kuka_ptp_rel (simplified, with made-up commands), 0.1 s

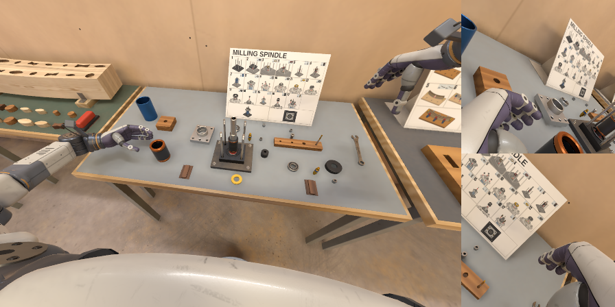R joints 67 57 -31 101 68 -96 19, 570 -347 293, 0 0 -100, 99 17 0, 96, tips 15 -12 123, 21 106 124, 4 106 125, -13 107 122, -28 104 102. L joints 27 68 -43 64 164 -71 -27, 504 403 77, -17 -96 -23, -98 17 0, 70, tips 15 -4 125, 21 -89 126, 4 -90 125, -12 -90 121, -28 -92 108. Torso joints 605. Camera 124 10 549, 61 8 -79, 13 -99 0

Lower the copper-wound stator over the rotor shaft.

L: PTP_REL {A1 -0.81, A2 0.14, A3 0.17, A4 1.41, A5 0.23, A6 1.21, A7 -0.25}
L: GRIP(70.4)
